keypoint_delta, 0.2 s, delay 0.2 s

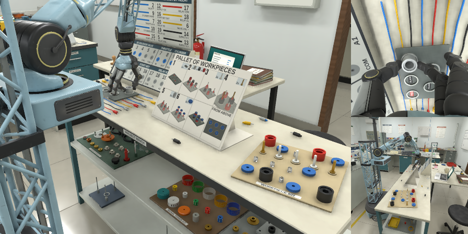R -254 519 1563, 0 100 0, -84 0 -55, 34, tips 0 -30 176, 30 95 176, 0 28 177, -30 95 176. Base. Camera 566, 0 41 91, 100 1 0

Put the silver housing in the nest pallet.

R501499500504500503496501498t500499500i500500500m500502500r500500500 B500500500
